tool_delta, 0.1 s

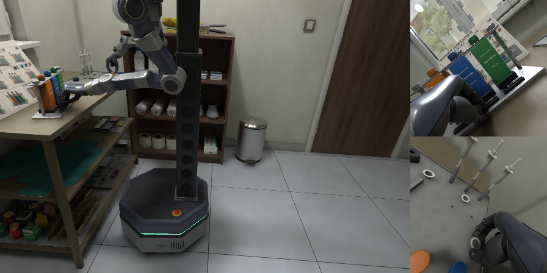R -632 414 1797, 0 100 0, -97 0 23, 22, tips 16 28 124, 23 65 125, 6 65 126, -10 40 64, -21 39 58. L -617 409 1103, -58 82 0, 82 58 1, 0, tips 12 -48 121, 21 -49 125, 4 -53 127, -12 -47 121, -28 -49 110. Base. Camera 1199, 2 45 89, 100 -5 0

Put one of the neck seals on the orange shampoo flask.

R500500500500500500485t500502499i500498500m500497499r500501499l501501499 L500503502499500500500t504501501i500505499m500506497r500500500l500500500 B500500500
